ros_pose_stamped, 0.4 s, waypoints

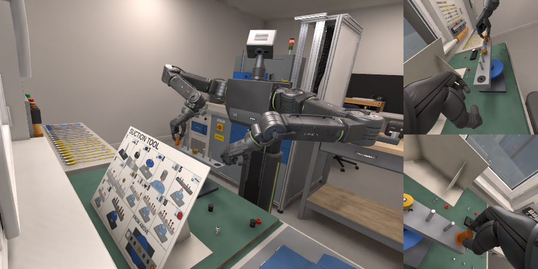R 441 -126 987, 0 0 -100, 99 -16 0, 6, tips 11 26 103, 13 52 105, 6 38 52, -9 36 47, -18 35 43. L 441 211 982, -21 -15 -96, -57 82 0, 17, tips 14 -19 90, 14 -60 92, 5 -37 62, -8 -34 55, -18 -33 50. Base. Camera 992 625 1273, -66 -70 -27, -74 66 8
right_pose: {position: {x: 0.4414, y: -0.1257, z: 0.9867}, orientation: {x: 0.763, y: 0.647, z: 0.001, w: 0.001}}
right_gripper: {position: 0.0059}
right_thumb: {thumb_x: 0.0112, thumb_y: 0.0265, thumb_z: 0.1035}
right_index: {index_x: 0.0132, index_y: 0.0522, index_z: 0.1052}
right_middle: {middle_x: 0.0056, middle_y: 0.0378, middle_z: 0.0524}
right_ring: {ring_x: -0.0086, ring_y: 0.0362, ring_z: 0.0470}
right_little: {little_x: -0.0183, little_y: 0.0351, little_z: 0.0428}
left_pose: {position: {x: 0.4408, y: 0.2110, z: 0.9819}, orientation: {x: 0.298, y: -0.945, z: 0.042, w: 0.126}}
left_gripper: {position: 0.0168}
left_thumb: {thumb_x: 0.0141, thumb_y: -0.0190, thumb_z: 0.0905}
left_index: {index_x: 0.0139, index_y: -0.0601, index_z: 0.0916}
left_middle: {middle_x: 0.0054, middle_y: -0.0366, middle_z: 0.0619}
left_ring: {ring_x: -0.0083, ring_y: -0.0339, ring_z: 0.0551}
left_little: {little_x: -0.0176, little_y: -0.0330, little_z: 0.0500}
base: {forward: 0.0000, left: 0.0000, turn_left: 0.000}

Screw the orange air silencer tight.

right_pose: {position: {x: 0.4411, y: -0.1255, z: 0.9873}, orientation: {x: 0.791, y: 0.612, z: 0.000, w: 0.001}}
right_gripper: {position: 0.0000}
right_thumb: {thumb_x: 0.0230, thumb_y: 0.0480, thumb_z: 0.0945}
right_index: {index_x: 0.0172, index_y: 0.0312, index_z: 0.0962}
right_middle: {middle_x: 0.0056, middle_y: 0.0373, middle_z: 0.0529}
right_ring: {ring_x: -0.0090, ring_y: 0.0358, ring_z: 0.0465}
right_little: {little_x: -0.0177, little_y: 0.0343, little_z: 0.0434}
left_pose: {position: {x: 0.4405, y: 0.2111, z: 0.9819}, orientation: {x: 0.298, y: -0.945, z: 0.042, w: 0.126}}
left_gripper: {position: 0.0173}
left_thumb: {thumb_x: 0.0133, thumb_y: -0.0185, thumb_z: 0.0905}
left_middle: {middle_x: 0.0054, middle_y: -0.0367, middle_z: 0.0615}
left_ring: {ring_x: -0.0084, ring_y: -0.0338, ring_z: 0.0550}
left_little: {little_x: -0.0178, little_y: -0.0330, little_z: 0.0497}
base: {forward: 0.0000, left: -0.0001, turn_left: 0.000}
